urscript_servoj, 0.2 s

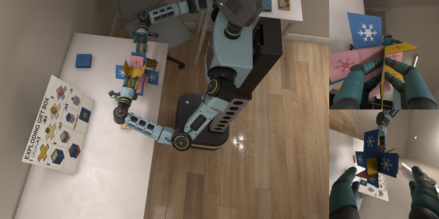R joints 30 40 -44 84 147 -64 -98, 474 -55 1009, -2 100 9, 1 -9 100, 112, tips 18 -66 131, 19 66 131, -19 66 131, -19 -66 131. L joints 30 42 -30 84 -50 78 -84, 477 121 1013, -8 -99 -15, 0 -15 99, 0, tips 19 6 128, 19 -4 128, -19 -4 130, -19 6 130. Torso joints 729. Base. Camera 270 706 2118, 2 -37 -93, -99 -12 2
servoj([0.5261, 0.6912, -0.7600, 1.4666, 2.5592, -1.1241, -1.7080]) # right
rq_move(0) # right
set_thumb([0.018, -0.066, 0.131]) # right
set_index([0.019, 0.066, 0.131]) # right
set_middle([-0.019, 0.066, 0.131]) # right
set_ring([-0.019, -0.066, 0.131]) # right
servoj([0.5168, 0.7400, -0.5281, 1.4710, -0.8802, 1.3563, -1.4578]) # left
rq_move(255) # left
set_thumb([0.019, 0.006, 0.128]) # left
set_index([0.019, -0.004, 0.128]) # left
set_middle([-0.019, -0.004, 0.130]) # left
set_ring([-0.019, 0.006, 0.130]) # left
set_torso([0.729])
set_base([0.000, 0.000, 0.0000])

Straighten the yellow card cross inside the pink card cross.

set_thumb([0.019, -0.010, 0.119]) # left
set_index([0.019, 0.024, 0.107]) # left
set_middle([-0.019, 0.032, 0.100]) # left
set_ring([-0.019, -0.027, 0.104]) # left
set_base([0.000, 0.000, -0.0001])
